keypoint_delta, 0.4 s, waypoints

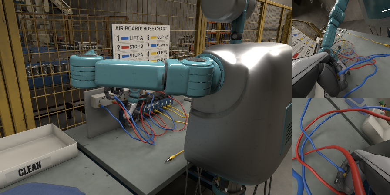R -67 500 1067, 27 91 32, -71 41 -57, 1, tips 19 35 106, 18 58 107, 7 45 62. L -149 307 930, -2 100 2, -72 0 -70, 2, tips 18 -35 106, 19 -58 107, 6 -45 62. Base. Camera 541, 0 30 95, 100 0 0

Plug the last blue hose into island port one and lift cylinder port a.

R506500496495502497501498503t502518489i504482489m500500500 L501500501502499503496499496t502483491i504518488m500500500 B500500500
